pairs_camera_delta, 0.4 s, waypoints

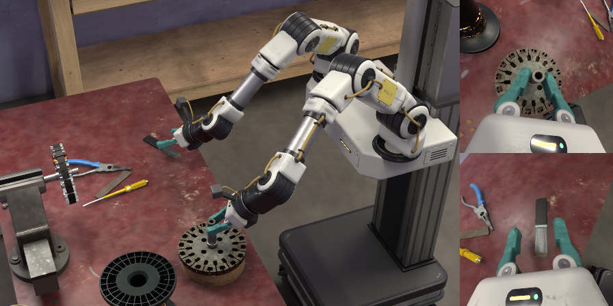R -168 -40 2100, -70 17 69, 52 -54 66, 52. L -35 164 1727, -69 48 54, 15 -63 76, 18. Camera 1347, -1 -77 -63

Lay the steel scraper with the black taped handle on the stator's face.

R: position x=-6 y=-8 z=+13 rotation rx=+0.0 ry=+0.1 rz=+0.2 grip=-3 | L: position x=+0 y=-1 z=-1 rotation rx=+0.0 ry=+0.0 rz=+0.0 grip=-18
